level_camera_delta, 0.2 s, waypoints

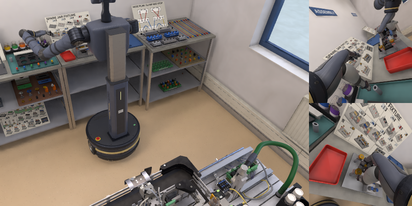R -607 1158 2047, 1 100 0, -41 0 91, 10, tips 12 30 124, 18 64 126, 7 45 69, -10 42 62, -21 41 55. L -853 1104 2039, 33 86 38, -56 50 -66, 96, tips 15 12 123, 21 -106 124, 4 -106 125, -13 -107 122, -28 -104 102. Base. Camera 1247, 5 65 76, 100 -8 0

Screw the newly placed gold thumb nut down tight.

R500499500500500500491t504503499i498496499m500500499r500500500l500500500 L500500500 B500500500
